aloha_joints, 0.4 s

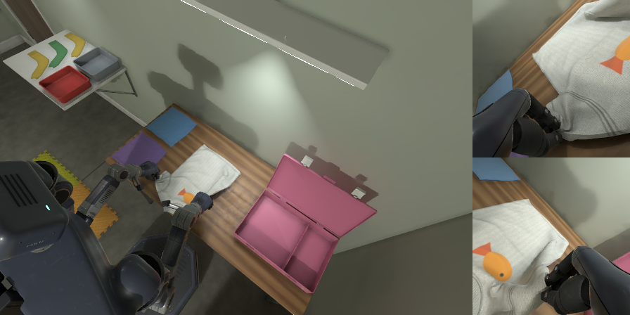R joints -2 -5 -16 124 -5 -81 5, 388 -105 127, 2 1 -100, 98 20 2, 0, tips 15 37 125, 22 51 126, 4 50 125, -12 47 122, -28 49 109. L joints 3 -17 5 112 15 -59 -21, 383 208 26, 3 0 -100, -98 18 -3, 0, tips 16 -36 125, 22 -51 126, 6 -50 126, -12 -47 121, -28 -49 110. Torso joints 605. Base. Camera 184 -383 1161, 43 25 -87, 59 -81 6
[0.052, -0.296, 0.095, 1.953, 0.257, -1.021, -0.374, 0.00, 0.016, -0.036, 0.125, 0.022, -0.051, 0.126, 0.006, -0.050, 0.126, -0.012, -0.047, 0.121, -0.028, -0.049, 0.110, -0.033, -0.095, -0.275, 2.172, -0.081, -1.413, 0.079, 0.00, 0.015, 0.037, 0.125, 0.022, 0.051, 0.126, 0.004, 0.050, 0.125, -0.012, 0.047, 0.122, -0.028, 0.049, 0.109, 0.605, 0.000, 0.000, 0.000]

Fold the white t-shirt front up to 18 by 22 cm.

[0.053, -0.299, 0.098, 1.940, 0.264, -1.007, -0.383, 0.00, 0.020, -0.074, 0.106, 0.019, -0.029, 0.116, 0.005, -0.039, 0.121, -0.012, -0.047, 0.121, -0.028, -0.049, 0.110, -0.032, -0.095, -0.274, 2.172, -0.080, -1.413, 0.079, 0.00, 0.020, 0.073, 0.106, 0.019, 0.030, 0.116, 0.005, 0.040, 0.120, -0.012, 0.047, 0.122, -0.028, 0.050, 0.109, 0.605, 0.000, 0.000, 0.000]
